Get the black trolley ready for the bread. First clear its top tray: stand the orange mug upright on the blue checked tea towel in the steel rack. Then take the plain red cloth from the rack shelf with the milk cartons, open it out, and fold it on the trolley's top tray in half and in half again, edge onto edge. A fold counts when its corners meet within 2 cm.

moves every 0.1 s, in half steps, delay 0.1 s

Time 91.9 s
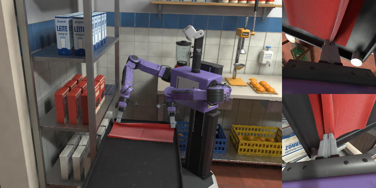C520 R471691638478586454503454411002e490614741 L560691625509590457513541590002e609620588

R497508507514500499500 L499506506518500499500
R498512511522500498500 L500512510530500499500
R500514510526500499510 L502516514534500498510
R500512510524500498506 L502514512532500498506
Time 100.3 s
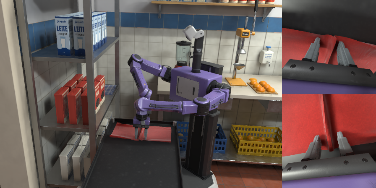C520 R512695633496591458400500509043e494609729 L509697597500600500401500510045e593641596

R498510498502500500497 L497510496500500500497
L497510496500500500497
R498510498502500500497 L498510498500500500497
L498510498500500500497
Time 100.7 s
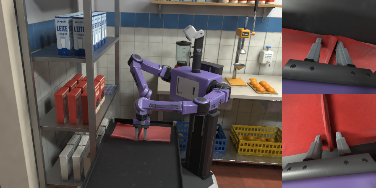C520 R512695633496591458400500509038e494609728 L509697597500600500401500510039e593641596

R496510501500500500497 L498510498500500500497
L498510498500500500497
R496510501502502500497 L498510498500498500497
L498510498500498500497
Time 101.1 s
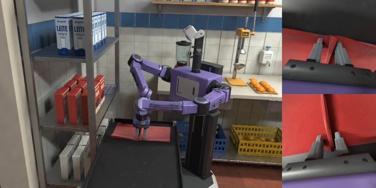C520 R512695633496590457400500509032e494609729 L509697597500600499401500510034e593641596

R498510498502500500497 L498510498502500500497
L498510498502500500497
R498510498500500500497 L498510498500500500497
L500510498500500500497
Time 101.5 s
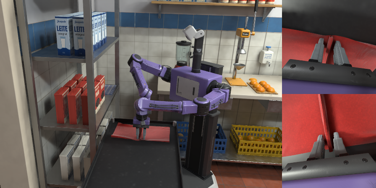C520 R512695633496591458400500509026e494609728 L509697597500600500400500510028e593641596

R496510501502500500497 L499510496500500500497
L499510496500500500497
R496510499502500500497 L497510496500500500497
L498510498500500500497
